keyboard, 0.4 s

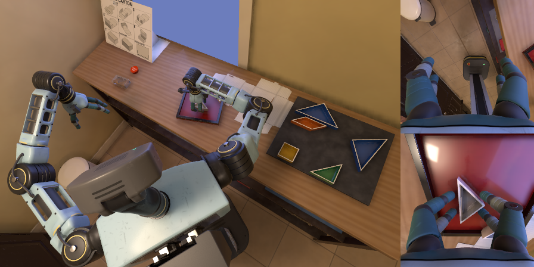R -139 925 586, -1 100 1, 24 -1 97, 42, tips 19 -29 131, 19 29 131, -19 29 131, -19 -29 131. L -561 694 433, 0 100 0, 88 0 47, 112, tips 19 66 131, 19 -66 131, -19 -66 131, -19 66 131. Base. Camera 963, -13 90 42, 99 15 0

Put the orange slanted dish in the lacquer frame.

R> d4 r20 x1
